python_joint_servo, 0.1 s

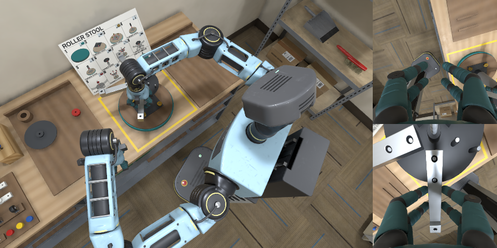R joints 96 9 -90 76 -84 93 33, 488 22 1046, 0 -1 -100, -83 -56 0, 21, tips 18 -18 130, 19 18 131, -19 19 131, -19 -18 131. L joints 105 68 -82 117 -75 106 15, 396 270 1127, 0 -1 -100, 80 -60 1, 26, tips 18 21 131, 19 -21 131, -19 -21 131, -19 21 131. Torso joints 731. Base. Camera 177 303 1861, 11 -34 -93, -86 -51 9
right.servo_j([1.682, 0.149, -1.565, 1.324, -1.472, 1.623, 0.582])
right.gripper.move(0.021)
right.move_thumb(0.018, -0.018, 0.130)
right.move_index(0.019, 0.018, 0.131)
right.move_middle(-0.019, 0.019, 0.131)
right.move_ring(-0.019, -0.018, 0.131)
left.servo_j([1.825, 1.192, -1.430, 2.049, -1.302, 1.851, 0.259])
left.gripper.move(0.026)
left.move_thumb(0.018, 0.021, 0.131)
left.move_index(0.019, -0.021, 0.131)
left.move_middle(-0.019, -0.021, 0.131)
left.move_ring(-0.019, 0.021, 0.131)
torso.move(0.731)
base.move(0.000, 0.000, 0.000)

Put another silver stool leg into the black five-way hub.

right.servo_j([1.681, 0.151, -1.564, 1.325, -1.472, 1.623, 0.581])
right.gripper.move(0.029)
right.move_thumb(0.018, -0.024, 0.130)
right.move_index(0.019, 0.024, 0.131)
right.move_middle(-0.019, 0.024, 0.131)
right.move_ring(-0.019, -0.024, 0.131)
left.move_index(0.019, -0.021, 0.130)
left.move_middle(-0.019, -0.021, 0.130)
left.move_ring(-0.019, 0.020, 0.130)
